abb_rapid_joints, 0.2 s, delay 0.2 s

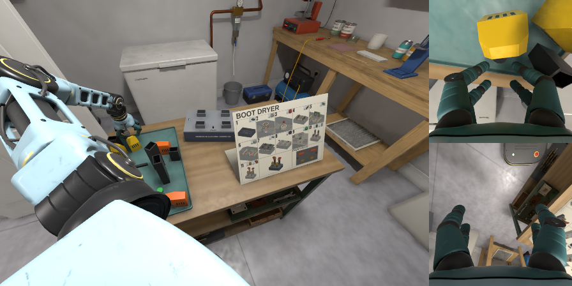R joints -11 131 25 119 -49 79 129, 382 -259 314, 0 0 -100, 0 100 0, 112, tips 19 -66 131, 19 66 131, -19 66 131, -19 -66 131. L joints 19 108 -71 76 -65 37 127, 244 739 54, 8 24 -97, -95 33 0, 34, tips 19 25 131, 19 -26 131, -19 -25 131, -19 25 131. Torso joints 704. Base. Head 42 48. Camera 110 54 602, 50 45 -74, 67 -74 0
T_ROB_R: MoveAbsJ [-10.8,131.5,25.4,119.2,-49.3,78.9,128.8], vmax, fine, tool0;
T_ROB_R: g_MoveTo 111.7;
T_ROB_R: Set_thumb [18.6,-65.8,131.2];
T_ROB_R: Set_index [18.6,65.7,131.2];
T_ROB_R: Set_middle [-18.6,65.7,131.2];
T_ROB_R: Set_ring [-18.6,-65.7,131.2];
T_ROB_L: MoveAbsJ [19.4,108.2,-70.8,76.3,-64.6,37.2,127.5], vmax, fine, tool0;
T_ROB_L: g_MoveTo 34.2;
T_ROB_L: Set_thumb [18.7,24.8,131.0];
T_ROB_L: Set_index [18.6,-25.6,131.2];
T_ROB_L: Set_middle [-18.6,-25.0,131.3];
T_ROB_L: Set_ring [-18.6,25.3,130.9];
Set_torso [703.6];
Set_base [0.0,0.0,0.0];
Set_head [42.1,48.1];

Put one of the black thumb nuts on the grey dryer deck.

T_ROB_L: MoveAbsJ [18.2,104.2,-71.3,73.5,-65.4,35.0,127.5], vmax, fine, tool0;
T_ROB_L: g_MoveTo 34.5;
T_ROB_L: Set_thumb [18.7,24.7,131.0];
T_ROB_L: Set_index [18.6,-26.0,131.0];
T_ROB_L: Set_middle [-18.6,-25.4,131.4];
T_ROB_L: Set_ring [-18.6,25.0,131.3];
Set_base [0.1,-0.1,0.0];
